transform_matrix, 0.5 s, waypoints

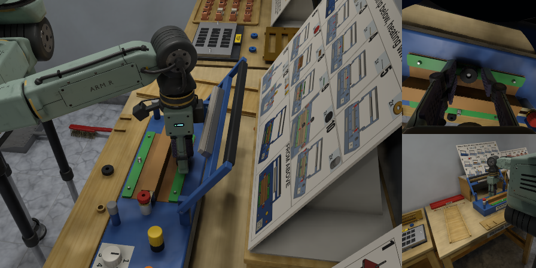R 648 -227 87, 0 0 -100, 20 -98 0, 39. Base. Camera 793 -822 660, -13 76 -64, 99 14 -4
matrix: 0.979 0.202 0.000 0.648 0.202 -0.979 0.000 -0.227 0.000 0.000 -1.000 0.087; gripper: 0.039
base: 0.000 0.000 0.000

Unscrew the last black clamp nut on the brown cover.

matrix: 0.958 -0.288 0.000 0.647 -0.288 -0.958 0.000 -0.227 0.000 0.000 -1.000 0.087; gripper: 0.033
